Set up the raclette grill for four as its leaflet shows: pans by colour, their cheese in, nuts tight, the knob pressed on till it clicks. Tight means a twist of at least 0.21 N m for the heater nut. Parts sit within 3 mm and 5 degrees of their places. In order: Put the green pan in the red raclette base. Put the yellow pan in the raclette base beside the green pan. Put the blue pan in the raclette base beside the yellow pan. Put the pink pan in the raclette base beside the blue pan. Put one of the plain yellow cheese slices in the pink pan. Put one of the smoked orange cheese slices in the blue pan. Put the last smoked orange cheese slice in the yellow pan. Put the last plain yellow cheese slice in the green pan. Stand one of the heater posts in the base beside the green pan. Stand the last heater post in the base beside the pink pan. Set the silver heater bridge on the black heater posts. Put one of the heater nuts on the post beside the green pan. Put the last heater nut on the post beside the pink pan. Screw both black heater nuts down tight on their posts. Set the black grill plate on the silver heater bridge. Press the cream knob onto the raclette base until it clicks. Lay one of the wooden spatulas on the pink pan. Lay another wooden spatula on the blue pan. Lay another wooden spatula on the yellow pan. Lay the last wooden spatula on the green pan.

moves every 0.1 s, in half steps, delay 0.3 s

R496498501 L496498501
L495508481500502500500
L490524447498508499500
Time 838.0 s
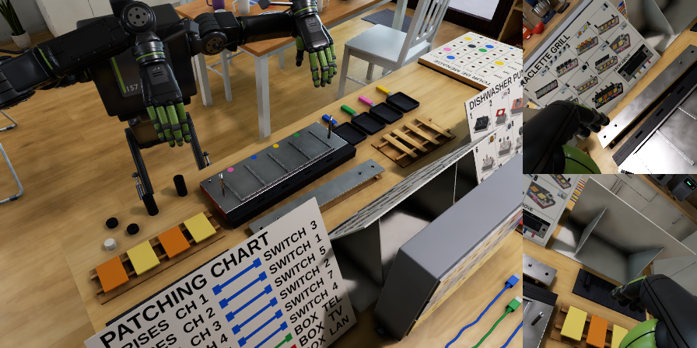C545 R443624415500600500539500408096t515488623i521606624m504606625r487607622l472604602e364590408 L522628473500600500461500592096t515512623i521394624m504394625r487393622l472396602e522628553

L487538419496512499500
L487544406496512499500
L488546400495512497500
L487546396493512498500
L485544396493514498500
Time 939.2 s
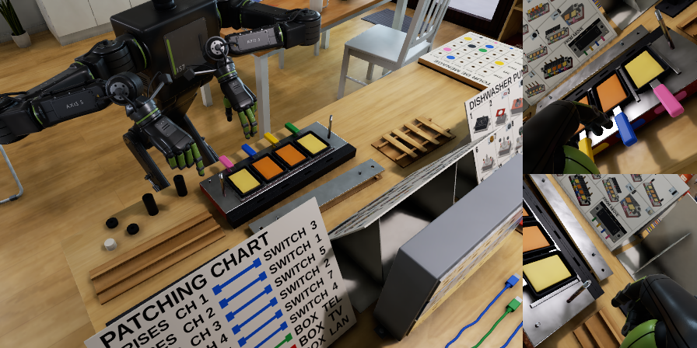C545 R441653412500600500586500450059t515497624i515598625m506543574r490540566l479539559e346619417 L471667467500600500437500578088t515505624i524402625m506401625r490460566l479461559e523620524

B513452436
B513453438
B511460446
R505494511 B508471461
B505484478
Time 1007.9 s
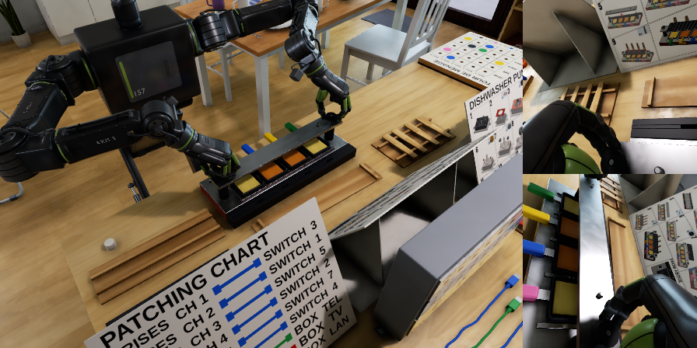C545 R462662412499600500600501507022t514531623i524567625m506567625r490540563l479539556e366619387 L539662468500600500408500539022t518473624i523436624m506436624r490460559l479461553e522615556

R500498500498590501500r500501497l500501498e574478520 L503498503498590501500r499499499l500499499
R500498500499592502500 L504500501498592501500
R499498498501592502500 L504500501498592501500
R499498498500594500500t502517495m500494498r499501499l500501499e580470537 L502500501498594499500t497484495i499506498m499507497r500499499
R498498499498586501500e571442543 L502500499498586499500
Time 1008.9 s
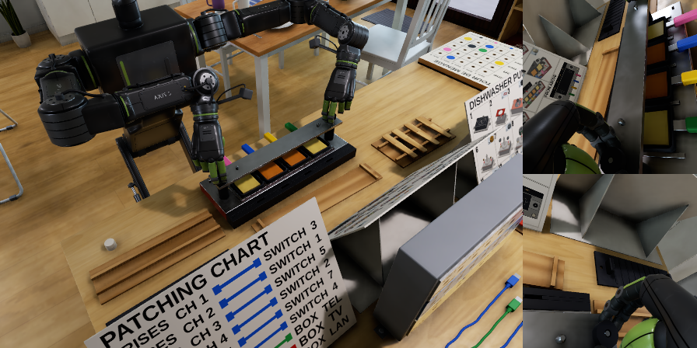C545 R463662412501600500508500400021t514530624i524566625m506566624r490542557l478541551e395607398 L539662469499600500538500592022t518471624i523434624m506434624r490457556l478459551e521618558

R497498497502550501500e535466530 L502500499499548498500
R497498497500588500500e559478544 L502500499500588500500
R499498496500606500500 L504500499500606500500
R497498495501598502500e554506541 L504498499498598501500e519472408
R495498495501560502500 L501498498498558501500
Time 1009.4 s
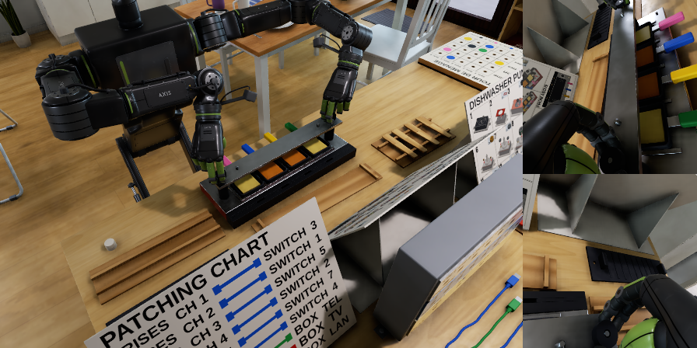C545 R463662412501600501491501400021t515529624i524566625m506565624r490542556l478542551e398603401 L539662469500600500553499585021t516470624i523434624m506434624r490457556l478458551e523616554

Lt499487496m500510496
L499498498499504498500
Rt504519494m500496499r500501500 L499498498
R495498497501490502500t502514496i499495499m500497499 L499498498498490499500t500491498i499505499m500507498
R495498497501452502500t501504499i500499500m500499500r499500500 L499498498498450499500t500497500i500501500m500502500
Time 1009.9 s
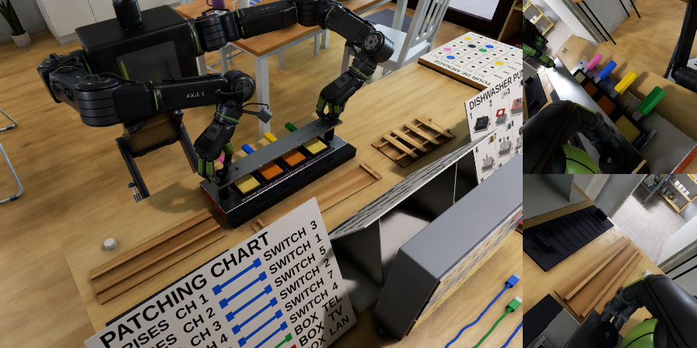C545 R463662412501600500433501426021t514529624i524565625m506565624r490542556l478542551e408604408 L540662469499600500593501536021t515470623i523434624m506433624r490457556l478458551e527610538

R496496499500412500500t500499500i500501500m500501500r500499500e458456480 L501496498499410498500t500501500i500498500m500499500
R496496499500392500500t499497500i500503500m500504500e442444476 L502498499500392500500t500503500i500496500m500496500
R496498501500390500500t499494500i500506500m500506500 L501498502498390501500t500507500i500495500m500495500r500500501
R497498503500396500500t500492500i500508500m500508500r500498503l500499501 L498498501498396499500t500508500i500494500m500494500r500503503l500500503
R499496502500400500500i500505500m501506501r500498506l501498505 L498498501498400499500i500493501m500494501r500502506l501502505
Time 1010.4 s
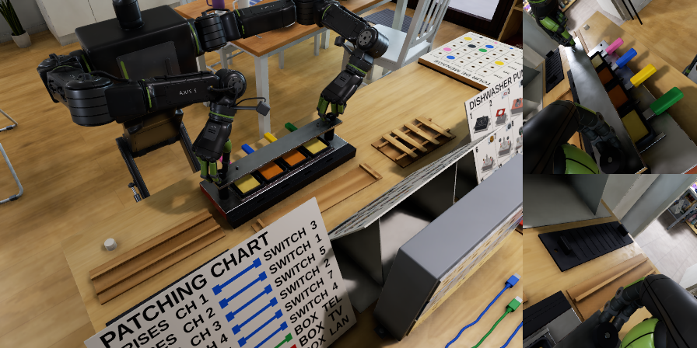C545 R463662412501600500461501408023t515527624i524566625m506565624r490542556l478542551e404600406 L540662469500600501576499564024t515471624i524433625m506432625r490457556l478458551e525613546

R498496501500406500500t501497500l501497505 L498498501498406501500m500495501r500501504l501503506
R498500501500410500500l501499506 L498498501498410501500t500502501i500496501m499496501r500500503l500501503
R498500501500412500500r500500502 L498498501500412500500r500500502l500500502
R496498501500410500500r500500502l500500503e432520477 L500498500500410500500r500500502l500500502
R496498501502410499500r500500502 L499498498500410500500i499499500m500503500r500500502
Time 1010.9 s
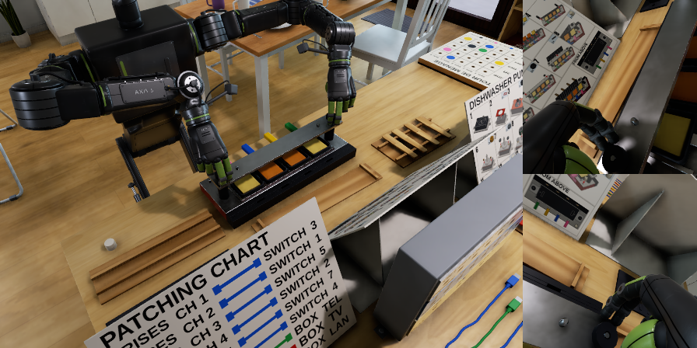C545 R463661412500600500552500415040t514519624i524574625m506574625r490540561l479540555e384596396 L540662469500600500492500600040t515479624i524424625m507424625r490460561l478460556e518621564

R498498499501414498500r500500502 L498498499499414498500i500502500r500500502
R499498498501422498500r500500502l500500501e478520494 L498498501499420498500t500498500i500501500m501501500r500500503l501501501e523468453
R498498499500426500500 L496498501500422500500t501494499i500503500m500503499r500500501
R498496501500424500500r500500501e501558489 L499496502501422502500t502488498i500504499m500507498r500500498l501500498
R498496501501424498500e511588489 L498496499501424502500t503499500i500502500m500504500r500500501l500500501
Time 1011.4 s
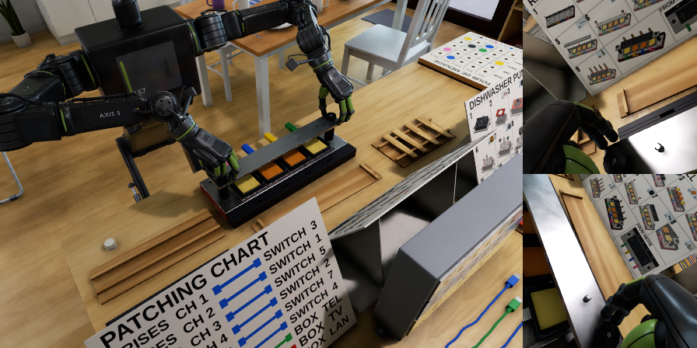C545 R463662412499600500598501481040t515519624i524574625m507574625r490540564l479539559e368603389 L540662469500600500422500563044t515481625i523423626m506422626r490460564l478460559e520620562

R499498496502422499500t500501500m500499500e532598496 L498498494502422499500t505499500i500505500m500504500r500500501l500500501
R497500497500410500500t501506499i500498500m500497499e558590507 L498496494502408499500t507494500i500501500m500501500l500500501
R498500499500406500500t500506500i500495500m500494500 L500496494500406500500t508484498i499504499m500504499r500500498l500500498
R498500501500442500500t500508500i500492500m500492500 L498498499501442502500t503479495i499508498m500507497r500500497l501500497
R497496503498484499500t500505500i500498500m500498500l500500499 L497496503501482502500t502480495i499508499m500508498r500500497
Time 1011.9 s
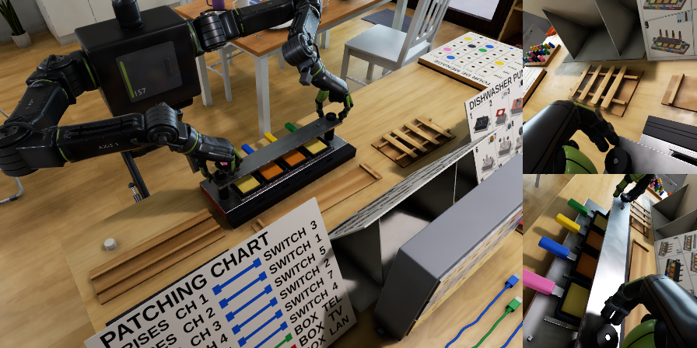C545 R463661412500600500587500549040t515519624i524574625m507574625r490540566l478539560e369619388 L540662470500600500400500497042t508483624i524427625m506427625r490460566l479461560e525610545

R495496503498504499500t500503500i500497500m500496500l501500500 L498496507500502500500t503482495i500507499m500506498r500500497l501499497
R497498503500518500500t500498500i500496500m500496500 L500496506500516500500t502482495m500505499r500500497
R498500501500550500500i500496500m499500500 L501498504500550500500t501482495i500505499m499506499r500500497l500500498
R498500501500580500500i500496500e445478488 L501498504500582500500i499505499r500500497l500500498
R496498501500592500500t501508499i499498500m500496499r500500499l500500499 L500498506500592500500t499482495l500500498
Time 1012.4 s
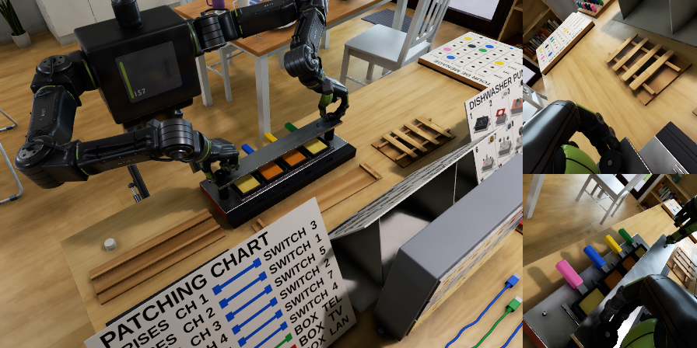C545 R463661411500600500560500580026t515527624i524568625m507568625r490540566l479539559e377626389 L540662468500600499410500456023t515472624i523435624m506433623r490460562l479461556e527606533

R498496501500590500500t501516496i499495498m500491497r500500497l500500498 L502498506500590500500t497482494r500499497l500499498
R499498498500588500500t502520494i498492497m500488496l500500497e483472498 L503498505500588500500t495483495l500499498
R499498498499590498500t501517495r500500497 L503498505500590500500t494484495
R498496499498590499500i498491497m500488496r500500497l501500497e519486503 L503498505499592498500r499499499l500499499
R499498498500590500500r500500497 L505500505499592498500t493484494m501505498
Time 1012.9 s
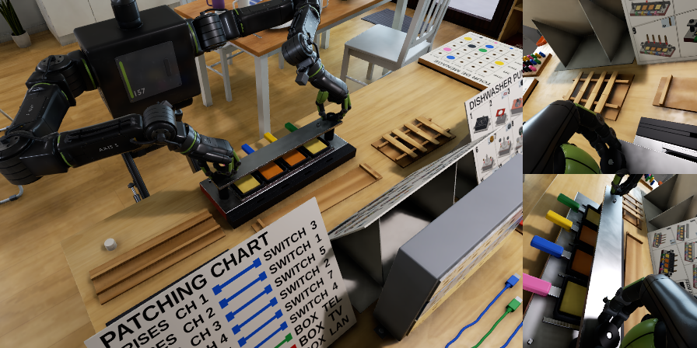C545 R463662412499600500596501527022t515529624i524566625m506568626r490540565l479539558e367620387 L539662468499600499402500520020t520471624i523436624m505435624r490460558l479460553e524613550

R499498498500592500500r500500497l501501498 L505500505500590500500
R498498499500592500500r500500497l500500498e567476517 L505500505498590501500r500498499
R498498499500590500500 L507498502498590499500t493485495
R498498499500590500500t499517495i499491498r499501498l500500498 L507498502498592499500
R498498501501592502500e582474536 L506498500498594499500
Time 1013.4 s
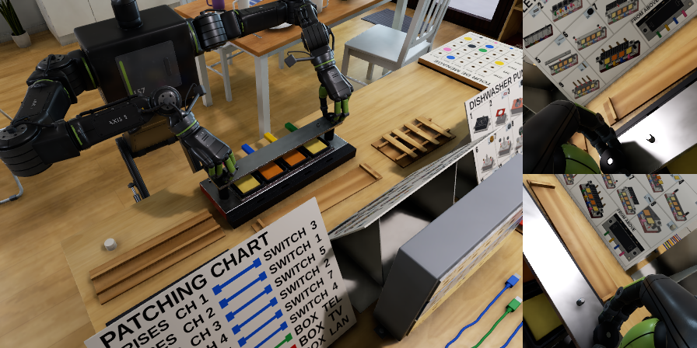C545 R463662412500600501585500447021t517530624i524565625m506566626r491540560l479539554e374616388 L539662469499600501449499586020t518470623i523435624m506434624r490459556l478459551e518621565

R498498501501594502500e578444545 L506498500498594501500
R498500501499598502500r500501499l500501499e575424557 L506498500498598501500e526462435
R496498499500606500500e574442561 L506498498498606499500t494486496
R496498499500608500500 L506498498498608499500
R496498499500596500500t499514496i498494498m500491497r500501499l500501500e556514539 L503498497498598501500t496490497
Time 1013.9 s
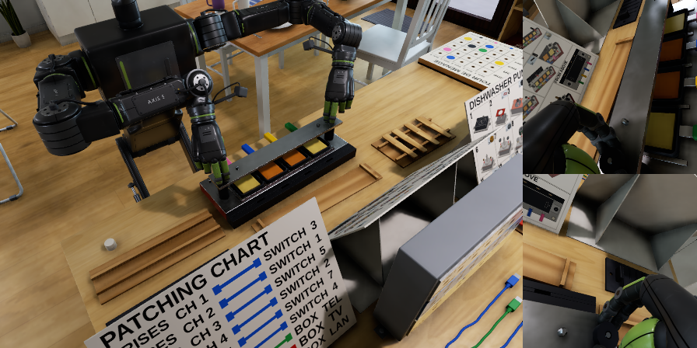C545 R463662412501600501516501401021t516529624i525565625m506566625r490540557l479540552e394608397 L539662469499600501531499595021t516469623i523435624m507433624r490457556l478458551e521618559

R496498499500526500500t500506499i499498500m500497499r500501500l500501500 L503498495498528501500t499497499i500502499m500503499
R496498499500442500500t500499500i500501500m500501500r500499500l500499500e472468489 L501498496498444499500t501501500i500499500m500499500
R494498502499400498500t500498500i501504500m500503500r500499501l500499500e446448477 L499496498499400496500t501503500i500497500m500497500
R495498503500390500500t499496500i501506500m500505500 L499496498498390499500t501505500i499496500m500496500
R498498501500392500500t499493500i500508500m500508500r500500503l501499502 L499498498498394499500t500509500i499494500m500494500r500501502l500501503
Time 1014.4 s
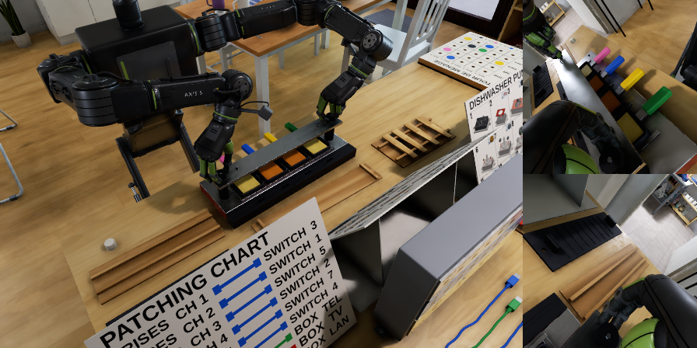C545 R463662412500600500444500417022t515528624i524564625m506566626r490542556l478541551e407602407 L540662469499600501587500548022t514469623i524434625m507431624r490457556l478458551e526611541

R500498500500398500500t499493500r500499504l501499505 L499498498498400501500t500508501i499494501m499497501r500502506
R498498501499404498500t499496500i499504500m500503500r500500507 L498498499498406501500i500493501m499499501r500502504l501502506
R498498501501408498500r500500505 L496498499498410501500t500503501i500495501r500503504
R499496502501410498500l500500502 L496498501500410500500i500496500r500502504l500500503
R499496502499408498500r500500502l500500502e429520475 L498498501500408500500t500501500l500500502
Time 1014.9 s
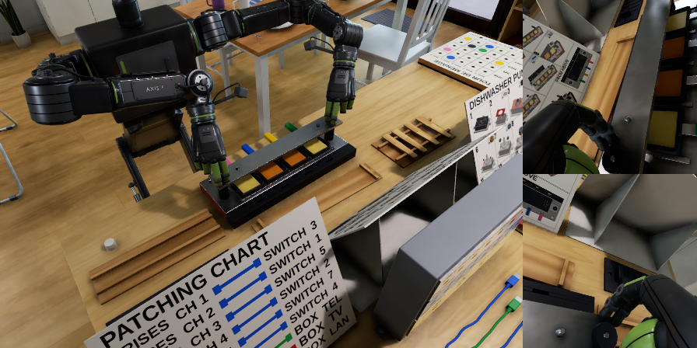C545 R463662412499600500533500406037t515521624i525573625m506574626r490540559l479539554e389596398 L540662469500600501513499599037t515478624i523427625m507425625r490458558l478459553e520619562

R497496503499408498500 L500498500500408500500i500499500l500500502
R498496501499412498500l500500502 L498498501499414498500i500503500r500499501
R499496498501420498500 L498496501499420498500r500499501
R499498498501424498500 L498496501500422500500i500503500r500499501e522462444
R498498501499424498500e495546491 L498496501501422502500r500499501
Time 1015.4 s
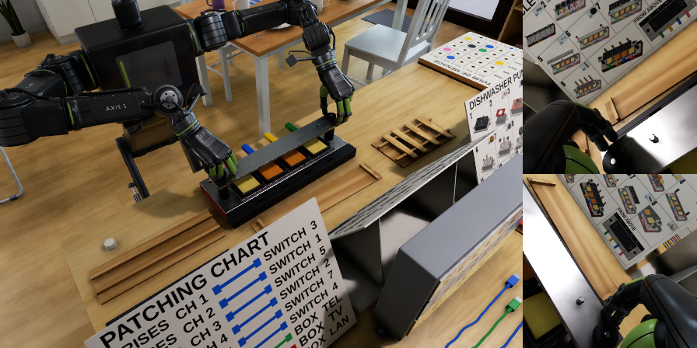C545 R463662412499600500593501462040t515519624i524574625m506574626r490540565l478539558e370601390 L540662469499600500435500576042t515481625i523422625m506425625r490461564l478461559e519621564

R499496502499422498500e512576491 L498496501502424499500r500500501e520454428
R498498501500420500500t500504500i500496500m500496500e532598496 L498500501502420501500t500496500i500505500m500504500
R498498501500408500500t500506499i500498500m500497499e555590506 L498498501502408501500t501494499i500503499m500503499
R496500499500404500500t500504500i500496500m500495500 L498498501502404501500t501487498i500506499m500506499r500500497l501500497
R496500501499436498500t500504500i500496500m500495500 L498498501502438499500t500496500i500504500m500504500r500499500l501500500
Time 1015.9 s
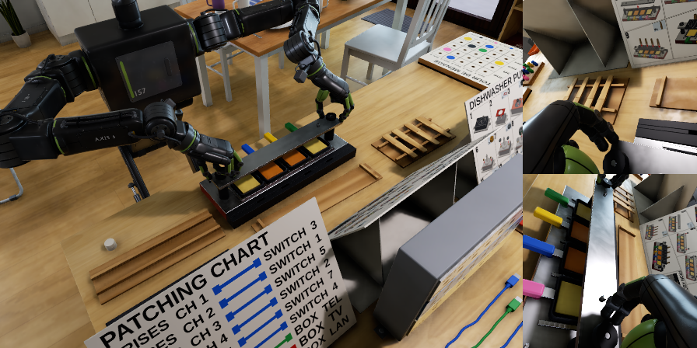C545 R463661412499600500594501533040t515519624i524574625m506574626r490540566l478539559e367613388 L540662469500600499401500513041t515481624i523425625m506425625r490460566l478461559e524612549

R499498502499478498500i500496500 Lt500502501i500508501r500500501
R497498505500502500500t500504500i500495500m500495500 L497496503500502500500i500503501m500504501
R495496503500516500500t500504500i500496500m500495500 L497498503501514502500t502502500i500504500m500504500
R496498501498548501500t500499500i500496500 L496498501501546502500m500505500
R496498499498580501500t502506499i499499500m500497499 L496498501500580500500t501490498i500505499m500502499r500500499
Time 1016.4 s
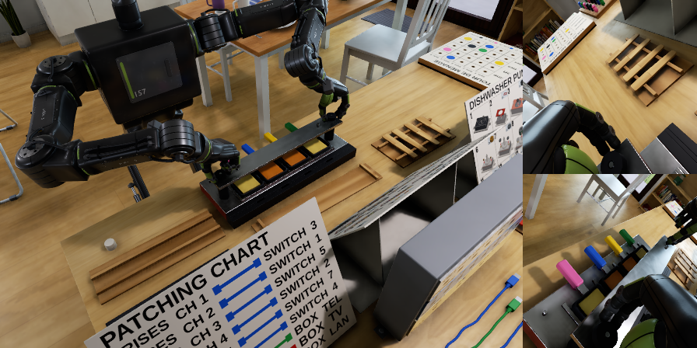C545 R463662411500600500558500581027t515526624i524568625m506567625r490540566l478539559e378626389 L540662469500600500411500455029t513477624i523433625m506432625r490460565l479461559e526605533

R496498501500590500500t502513497i499496499m500495498r500500498l501500498 L495498503499592498500t501482496i499507498m500504498r500500497l500500497
R496498501499588498500t503520494i499493498m499492496r500500497 L495498503500588500500t501478494i499510497m500506497
R498498499499588498500i499492497m499489495l501500497 L496498501500588500500r500500497
R498498499501588498500t502519494i499490497m499487495r500500497 L498498501498588501500t499482495i498513496m500508497r500500497l501500498
R498496499502592499500r500500497l501500498 L499498502498590501500r500500497l501499498
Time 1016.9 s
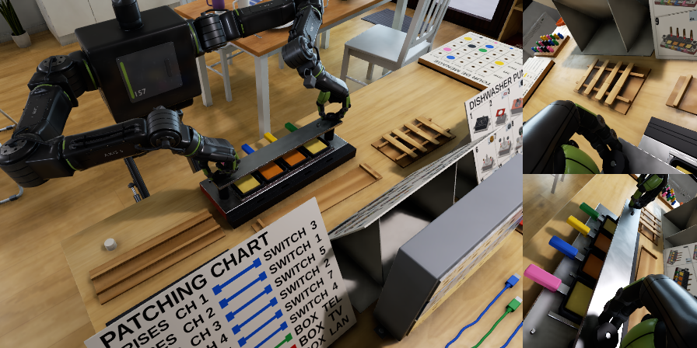C545 R463662412499600500590501543023t515528624i523565625m507566626r490540565l479539559e369623387 L540662469500600500400500503023t517475624i524437625m506437625r490460565l479461559e525611546

R498496499500592500500l500500498 L499498502500590500500r500500497l501499498
R498496499500592500500r500500497l500500498 L499500502500590500500r500500497l500500498
R498496499500590500500 L499500502498590501500
R498498499500590500500t499516496i498493498m500489496r500501497l500501498 L499500504498590501500t498482495r500499498l500500498
R496496499498592501500t499513497i499494499m500491497l500501498 L499500504500590500500
